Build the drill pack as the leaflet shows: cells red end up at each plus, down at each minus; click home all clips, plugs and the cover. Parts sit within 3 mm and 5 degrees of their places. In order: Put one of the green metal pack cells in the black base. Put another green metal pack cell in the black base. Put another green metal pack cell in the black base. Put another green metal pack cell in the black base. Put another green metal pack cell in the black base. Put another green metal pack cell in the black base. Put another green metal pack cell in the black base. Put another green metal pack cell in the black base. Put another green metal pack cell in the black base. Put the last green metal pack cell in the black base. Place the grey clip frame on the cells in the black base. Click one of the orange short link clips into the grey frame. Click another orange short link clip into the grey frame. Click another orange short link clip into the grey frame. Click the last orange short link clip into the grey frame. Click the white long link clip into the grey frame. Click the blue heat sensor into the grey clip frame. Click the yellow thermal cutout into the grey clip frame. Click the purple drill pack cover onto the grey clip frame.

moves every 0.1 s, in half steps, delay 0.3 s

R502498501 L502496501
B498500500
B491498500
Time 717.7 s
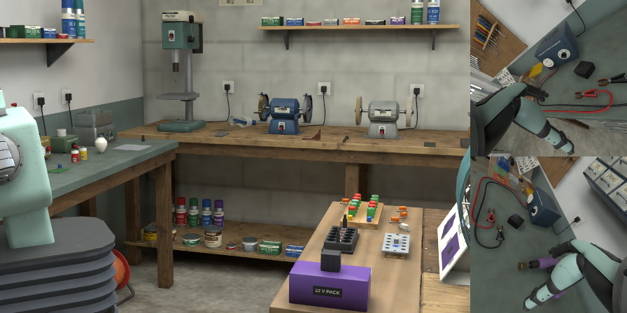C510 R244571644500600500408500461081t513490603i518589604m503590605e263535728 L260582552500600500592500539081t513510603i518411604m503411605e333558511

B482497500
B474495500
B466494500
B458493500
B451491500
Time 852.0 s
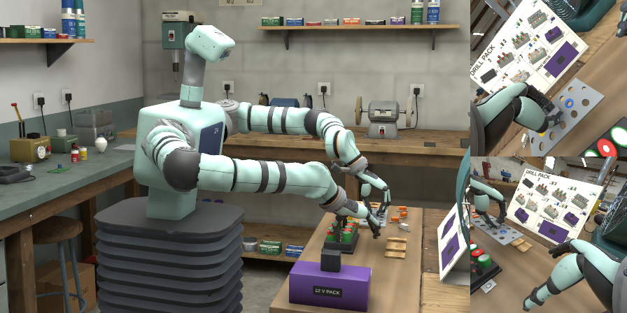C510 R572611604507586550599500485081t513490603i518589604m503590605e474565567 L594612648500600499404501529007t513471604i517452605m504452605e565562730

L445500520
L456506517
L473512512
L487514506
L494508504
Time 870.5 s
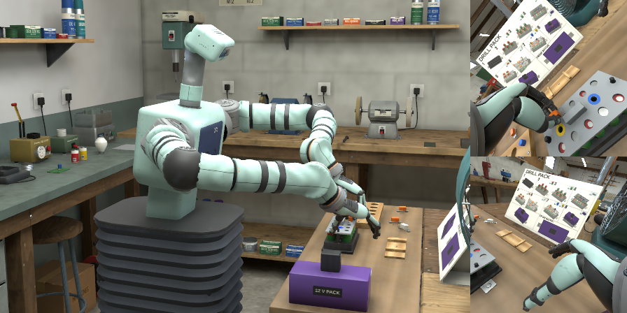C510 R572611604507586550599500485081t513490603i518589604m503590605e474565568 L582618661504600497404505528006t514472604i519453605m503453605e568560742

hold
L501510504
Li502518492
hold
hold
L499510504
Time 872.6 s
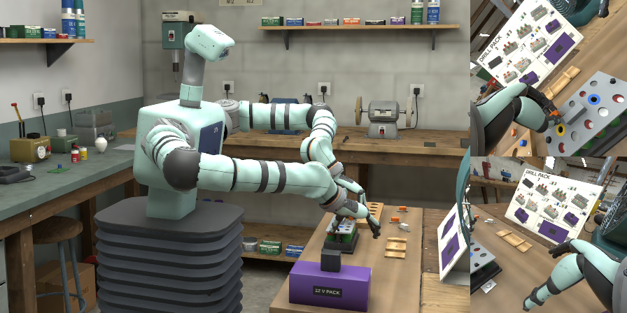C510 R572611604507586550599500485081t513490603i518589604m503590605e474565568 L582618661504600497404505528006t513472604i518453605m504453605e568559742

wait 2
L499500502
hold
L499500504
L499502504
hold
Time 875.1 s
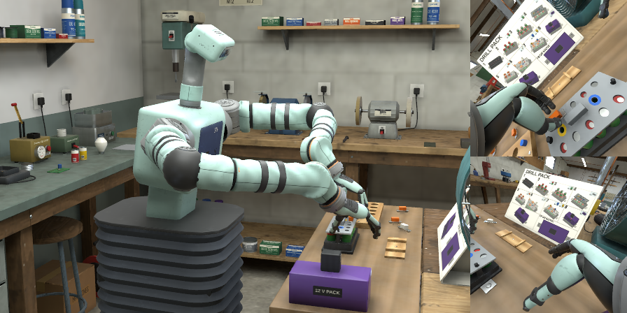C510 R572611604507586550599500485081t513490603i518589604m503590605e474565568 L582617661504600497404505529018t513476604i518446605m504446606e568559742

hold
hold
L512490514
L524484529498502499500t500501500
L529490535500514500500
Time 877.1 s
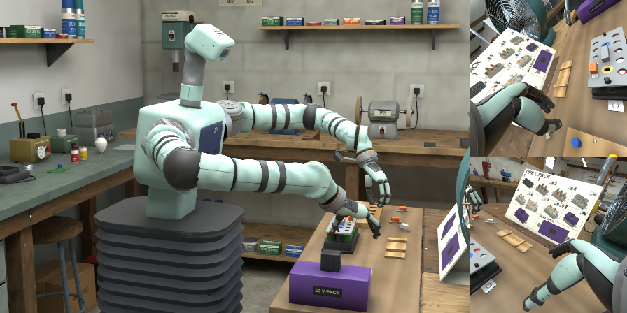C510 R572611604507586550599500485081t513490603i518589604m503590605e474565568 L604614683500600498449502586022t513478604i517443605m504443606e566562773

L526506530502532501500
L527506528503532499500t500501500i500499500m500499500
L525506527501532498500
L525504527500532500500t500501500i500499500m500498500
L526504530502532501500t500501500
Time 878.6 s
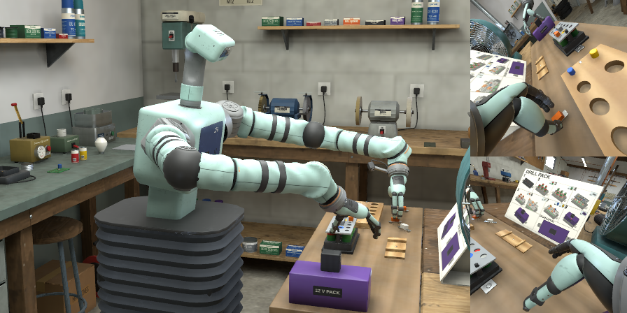C510 R572611604507586550599500485081t513490603i518589604m503590605e474565568 L622629701499600501508499600027t513480604i517441606m504440606e566577764

hold
hold
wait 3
L496496501
hold
L497496501
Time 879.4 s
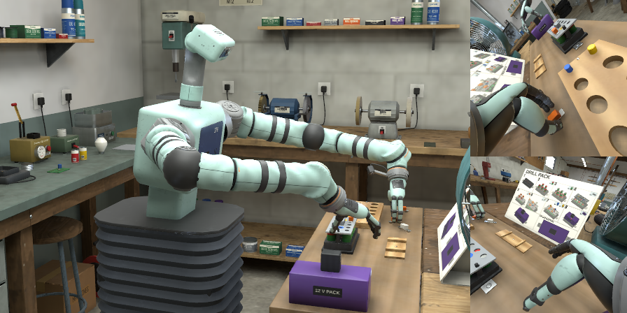C510 R572611604507586550599500485081t513490603i518589604m503590605e474565568 L622631701500600501507499600027t513480604i517441606m504440606e566579764

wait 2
Lt500497500i500503500m500503500
L499496504t500496499i500503499m500502499
Lt500498500i500503500m500503500
Lt500496500i500505500m500506500
Lm500505500
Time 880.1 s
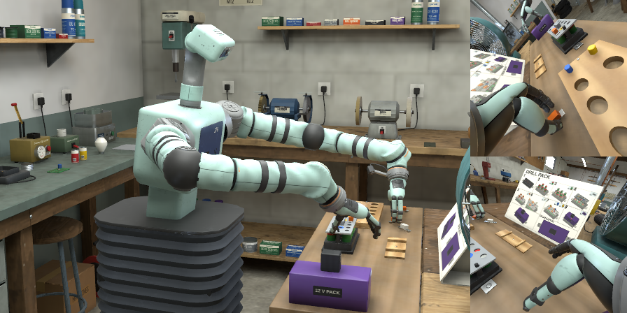C510 R572611604507586550599500485081t513490603i518589604m503590605e474565568 L622631701500600501507499600025t513479604i517442606m504442606e566579764

Li500505500m500506500
Lt500496500i500506500m500506500
Lt500496500i500506500m500505500
Li500506500m500506500
Lt500499500i500502499m500502499
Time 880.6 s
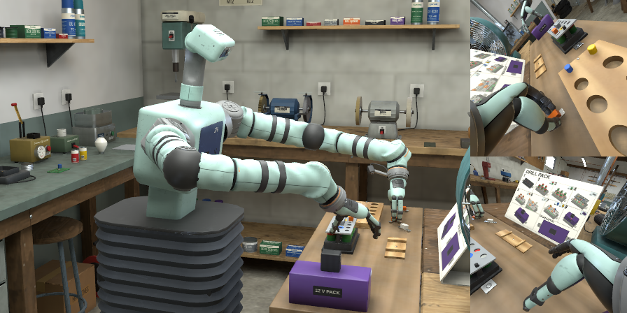C510 R572611604507586550599500485081t513490603i518589604m503590605e474565568 L622631701500600501507499600014t513475604i517448605m504448606e566579764

Lt501492497i500506497m500503498
Lt501483494i500510495m500504497
Lt502479492i499513495m500506497
Li499512495
Lm500507497
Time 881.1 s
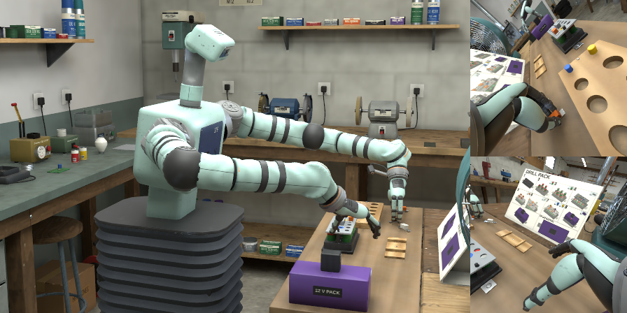C510 R572611604507586550599500485081t513490603i518589604m503590605e474565568 L622631701500600501507499600008t513473604i518453605m504452605e566578764

L496490501i499513495
L496480501e504486501
L497468501e504480501
L496460501e503482503
L480452489e501478509
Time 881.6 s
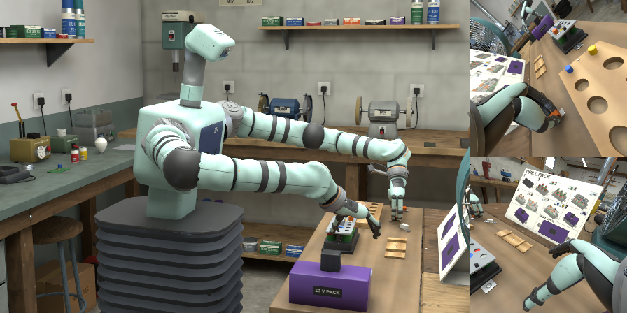C510 R572611604507586550599500485081t513490603i518589604m503590605e474565568 L622630701500600501507499600007t513472604i517453605m503453605e566578764

L466452481500498500500
L465464478498486499500
L465482478497474501500
L465490478497468501500
L465490478498468499500
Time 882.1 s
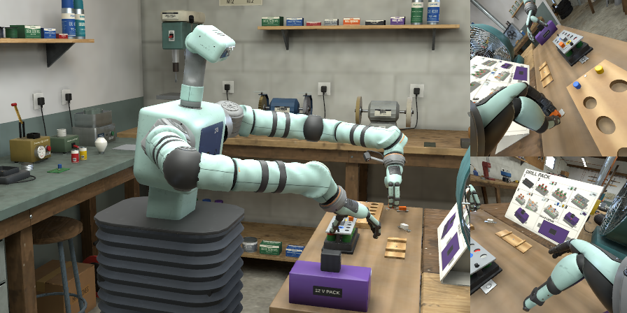C510 R572611604507586550599500485081t513490603i518589604m503590605e474565567 L617619698500600501505499600007t513472604i517453605m503453605e566572768

L465490478497470501500
L463490477497468501500
L463488477500468500500
L463488477500470500500
L466488476497468501500
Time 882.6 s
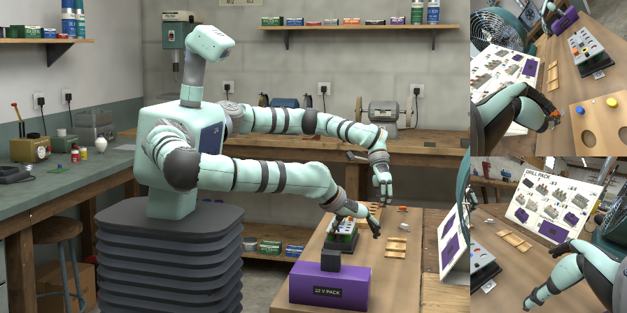C510 R572611604507586550599500485081t513490603i518589604m503590605e474565567 L608617691500600499475501597007t513472604i517453605m503453605e565567776

L466490476497468501500
L463490477498468499500
L463490477498468499500
L464488476499468502500e507484473
L464488476499468502500e507484466
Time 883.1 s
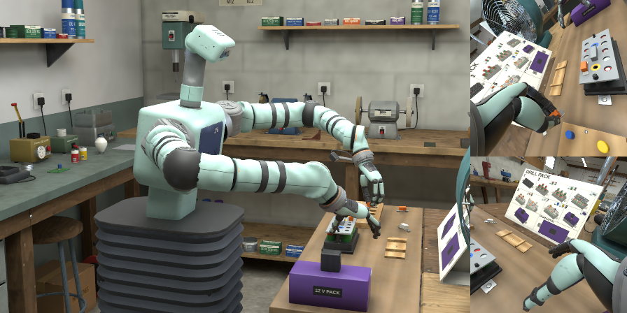C510 R572611604507586550599500485081t513490603i518589604m503590605e474565567 L599615684501600499447501585007t513472604i517453605m503453605e565561776

L464488476498468499500
L464490476498468499500
L466490476500468500500
L466490476500468500500
L463490477498468499500
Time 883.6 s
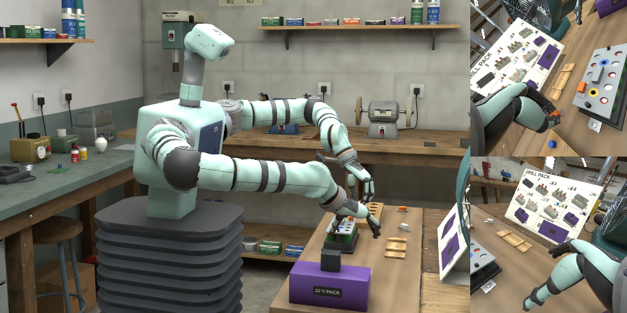C510 R572611604507586550599500485081t513490603i518589604m503590605e474565568 L589612677501600498424503565007t513472604i517453605m503453605e567557769

L463488477498468499500
L463490477500468500500
L465492478500470500500t501481493i500513494m500505498
L464500476500482500500
L462510475500494500500
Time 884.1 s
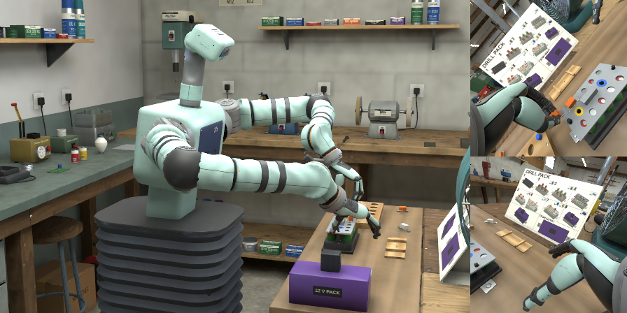C510 R572611604507586550599500485081t513490603i518589604m503590605e474565568 L580610670502600497408503539007t513472604i517453605m503453605e568553756

L475516486
L490516497
L496516501
L496516501
L497510501
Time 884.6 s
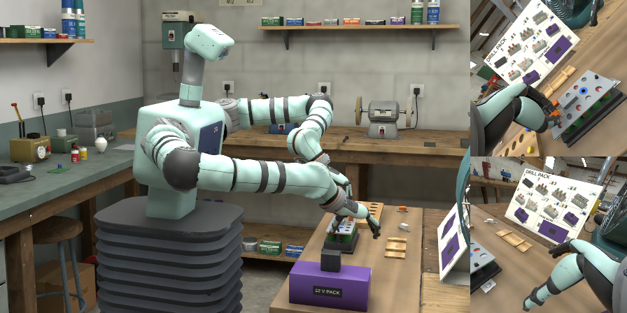C510 R572612604507586550599500485081t513490603i518589604m503590605e474565568 L572613664503600498404503528007t512472604i517453605m503452605e567552743

hold
hold
hold
hold
hold
L499498504
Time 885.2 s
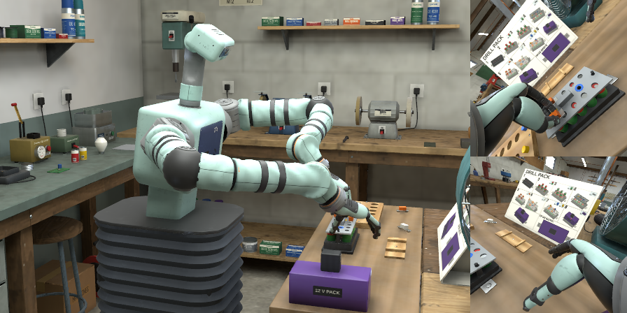C510 R572611604507586550599500485081t513490603i518589604m503590605e474565568 L572616664503600497404503528007t512472604i517453605m503452605e568554742

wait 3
L499498502501496503500
L500498500504494506500
L500498500504496506500
L499498502505496504500
L499498502503496503500
hold
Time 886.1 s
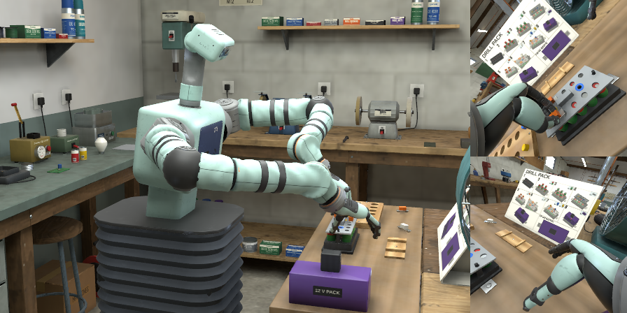C510 R572611604507586550599500485081t513490603i518589604m503590605e474565568 L572616664500600499403501526007t512472604i517453605m503452605e567554741

Lt501481493m501506497
hold
L497498503
hold
L497500503
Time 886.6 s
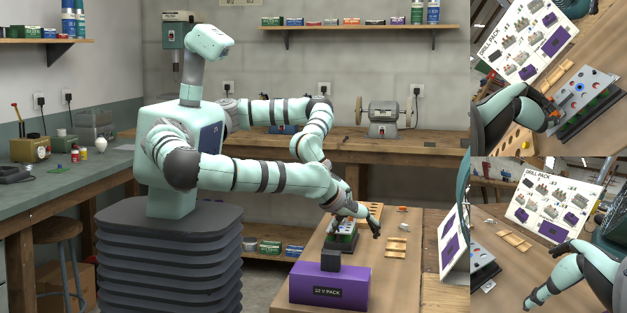C510 R572611604507586550599500485081t513490603i518589604m503590605e474565568 L572617664498600501403498524007t512472604i517453605m503452605e567553740

L497502503
L497502501
L499502502
L499502504
L499502504
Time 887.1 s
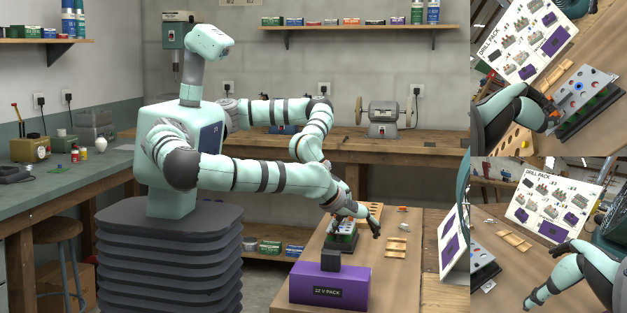C510 R572611604507586550599500485081t513490603i518589604m503590605e474565568 L572617664498600501403498524007t512472604i517453605m503452605e567554740

hold
hold
Lt503478491i500514494m500507497
L499502504t503474488i500516492m500508496
L499504504t504473488
